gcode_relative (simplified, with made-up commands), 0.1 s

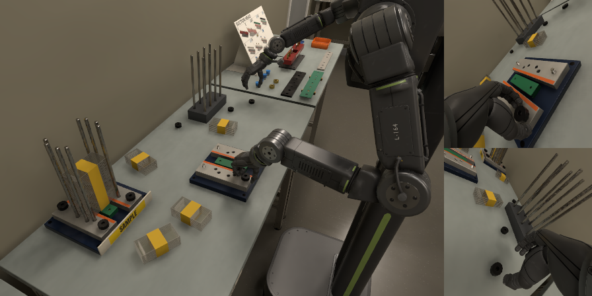R 496 -310 88, 0 0 -100, 78 63 0, 45, tips 13 11 105, 17 69 105, 3 69 105, -11 69 102, -23 71 91. L 320 228 56, 0 0 -100, -95 31 0, 39, tips 12 -14 105, 20 -65 105, 6 -65 105, -8 -34 55, -18 -33 50. Base. Camera 103 882 691, 33 -72 -61, -91 -42 1

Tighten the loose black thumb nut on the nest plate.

T1 G91 G1 X0.0 Y0.0 Z0.0 A0.0 B0.0 C0.0 S45.5
T2 G91 G1 X0.0 Y0.0 Z0.0 A0.0 B0.0 C0.0 S30.1
T2 M100 (thumb) 0.0 -1.0 0.0
T2 M100 (index) 0.0 2.0 0.0
T2 M100 (middle) 0.0 2.0 0.0
